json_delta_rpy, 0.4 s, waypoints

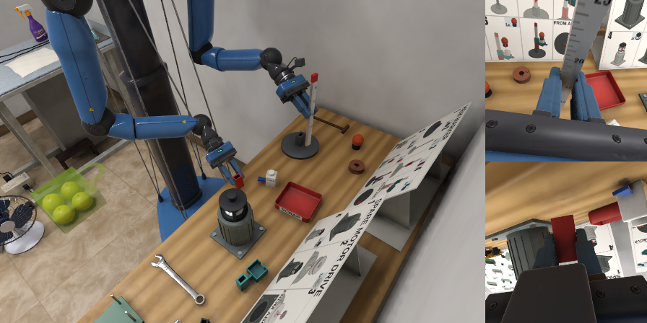R 386 -52 62, 82 -14 -56, 23 97 10, 27. L 495 200 238, 86 -19 -47, -22 -98 -1, 17. Base. Camera 898 -498 855, -50 47 -72, 74 67 -8

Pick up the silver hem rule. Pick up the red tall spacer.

{"right": {"position": {"x": -2.0, "y": 7.1, "z": -17.7}, "rotation": {"roll": -5.5, "pitch": 0.1, "yaw": 4.5}, "grip": 0.00}, "left": {"position": {"x": 0.4, "y": 0.5, "z": 0.0}, "rotation": {"roll": 0.0, "pitch": -0.1, "yaw": 0.0}, "grip": 0.00}, "base": {"forward": 0.0, "left": -0.1, "turn_left": -0.1}}
